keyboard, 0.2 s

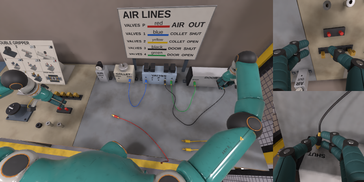R 458 670 427, 12 99 8, -99 12 -3, 6, tips 0 -11 145, 12 13 147, -12 12 147. L -458 568 302, 2 99 10, -96 -1 29, 40, tips 0 29 145, 12 -28 147, -12 -28 146. Base. Camera 732, -7 85 53, 100 8 0

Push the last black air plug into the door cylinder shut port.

R> d1 w2 x6 L> x1
